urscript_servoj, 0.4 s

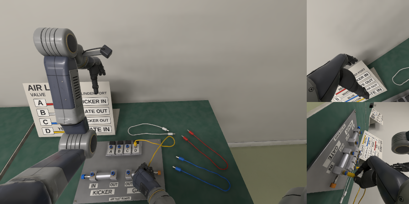R joints -30 -31 -31 119 -57 -42 -16, 289 10 96, 76 -22 -61, 29 96 1, 0, tips 14 38 124, 16 54 125, 6 44 67, -9 40 59, -21 40 54. L joints 3 57 -4 95 4 -115 3, 559 194 343, 0 0 -100, -100 0 0, 96, tips 15 12 123, 21 -106 124, 4 -106 125, -13 -107 122, -28 -104 102. Torso joints 685. Base. Camera 111 -3 696, 68 -3 -74, -5 -100 0
servoj([-0.5220, -0.5393, -0.5428, 2.0697, -0.9892, -0.7269, -0.2779]) # right
rq_move(255) # right
set_thumb([0.014, 0.038, 0.124]) # right
set_index([0.016, 0.054, 0.125]) # right
set_middle([0.006, 0.044, 0.067]) # right
set_ring([-0.009, 0.040, 0.059]) # right
set_little([-0.021, 0.040, 0.054]) # right
servoj([0.0543, 1.0029, -0.0774, 1.6534, 0.0655, -2.0078, 0.0566]) # left
rq_move(0) # left
set_thumb([0.015, 0.012, 0.123]) # left
set_index([0.021, -0.106, 0.124]) # left
set_middle([0.004, -0.106, 0.125]) # left
set_ring([-0.013, -0.107, 0.122]) # left
set_little([-0.028, -0.104, 0.102]) # left
set_torso([0.685])
set_base([0.000, 0.000, 0.0000])

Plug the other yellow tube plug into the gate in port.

servoj([-0.5188, -0.5424, -0.5294, 2.0424, -0.9941, -0.7048, -0.2602]) # right
set_thumb([0.015, 0.040, 0.124]) # right
set_index([0.016, 0.052, 0.125]) # right
set_middle([0.006, 0.044, 0.070]) # right
set_ring([-0.010, 0.041, 0.061]) # right
set_little([-0.021, 0.040, 0.056]) # right
servoj([0.0540, 1.0051, -0.0774, 1.6490, 0.0655, -2.0065, 0.0567]) # left
set_base([0.000, 0.000, -0.0005])
